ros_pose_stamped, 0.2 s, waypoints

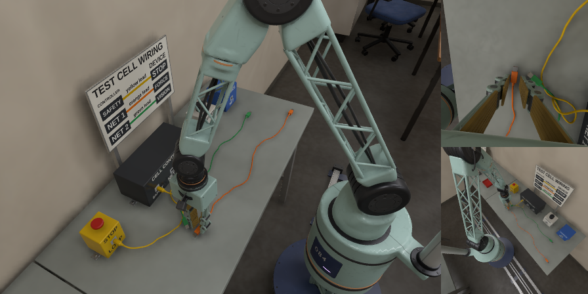R 475 -290 33, 0 0 -100, 41 -91 -1, 27. Base. Camera 704 252 977, -37 -61 -70, -85 53 -2
pose: {position: {x: 0.4747, y: -0.2897, z: 0.0326}, orientation: {x: -0.978, y: -0.210, z: 0.002, w: 0.003}}
gripper: {position: 0.0269}
base: {forward: 0.0000, left: 0.0000, turn_left: 0.000}

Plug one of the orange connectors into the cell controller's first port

pose: {position: {x: 0.4746, y: -0.2895, z: 0.0278}, orientation: {x: -0.978, y: -0.210, z: 0.000, w: 0.000}}
base: {forward: 0.0001, left: 0.0000, turn_left: 0.000}
